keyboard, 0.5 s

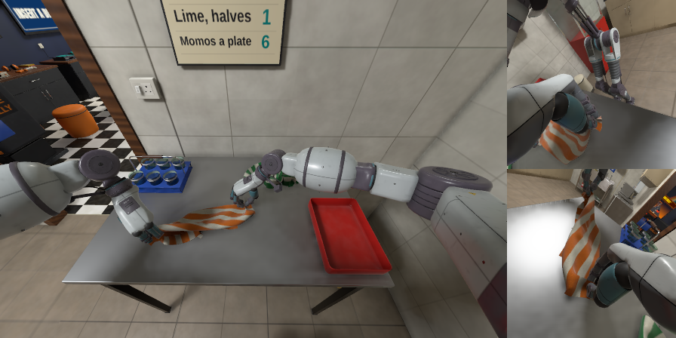R -35 624 445, 0 100 0, -100 0 -6, 1, tips 23 53 147, 29 72 150, 6 77 151. L -332 527 251, 0 100 1, -79 0 62, 0, tips 19 -46 154, 30 -62 155, 5 -60 154. Base. Head 0 43. Camera 1501, 0 68 73, 100 0 0

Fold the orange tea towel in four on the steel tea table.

R> x1 thumb 0 6 0 index 1 -7 0 middle 0 -8 0
